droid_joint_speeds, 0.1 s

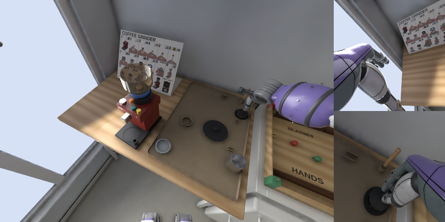R joints 67 56 -84 79 38 -55 79, 524 -397 66, 0 0 -100, 82 -57 0, 5, tips 15 35 125, 24 54 126, 6 57 126, -10 40 66. L joints 81 102 -50 113 93 -70 14, 353 449 425, 11 0 -99, -99 0 -11, 96, tips 15 12 123, 21 -106 124, 4 -106 125, -13 -107 122. Torso joints 542. Base. Head 1 51. Camera 76 2 580, 63 1 -78, 2 -100 0

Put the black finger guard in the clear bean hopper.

[0.00, 0.00, 0.00, 0.00, 0.00, 0.00, 0.00, 1.00, -0.001, 0.025, -0.010, -0.005, -0.010, -0.001, -0.001, -0.013, -0.006, 0.000, 0.000, -0.010, 0.00, 0.00, 0.00, 0.00, 0.00, 0.00, 0.00, 0.00, 0.000, 0.000, 0.000, 0.000, 0.000, 0.000, 0.000, 0.000, 0.000, 0.000, 0.000, 0.000, 0.000, 0.000, 0.000, 0.00, 0.00, 0.00]
